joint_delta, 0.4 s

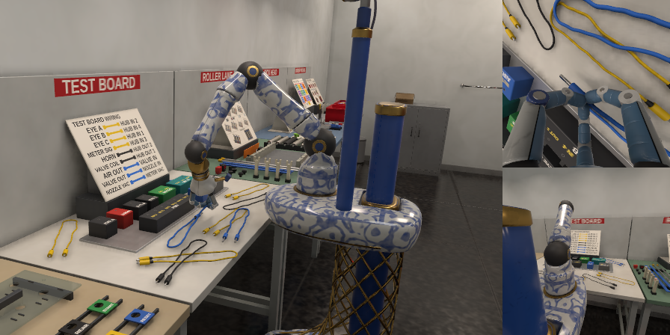R joints -9 44 31 111 -52 61 -17, 424 127 57, 2 -45 -89, -3 89 -46, 2, tips 0 -9 129, 8 2 134, -10 2 133. Torso joints 587. Base. Camera -202 1513 597, 31 -92 -25, -94 -33 5

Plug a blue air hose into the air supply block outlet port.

R714378568633567322351499t500509495i478490482m521492483 B500500500
